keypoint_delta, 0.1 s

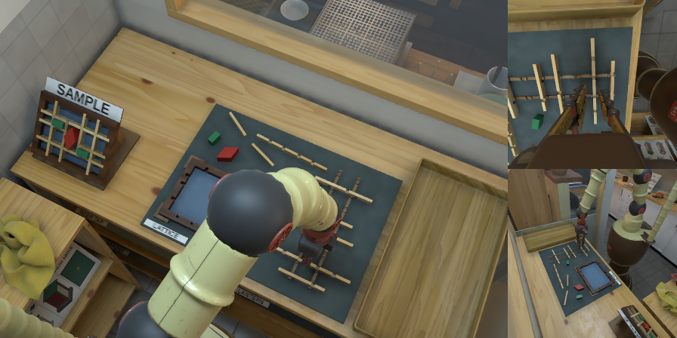R 120 1265 398, 0 100 0, -45 0 -90, 26. Camera 1352, -1 89 45, 100 2 0

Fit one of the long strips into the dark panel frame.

R499505498
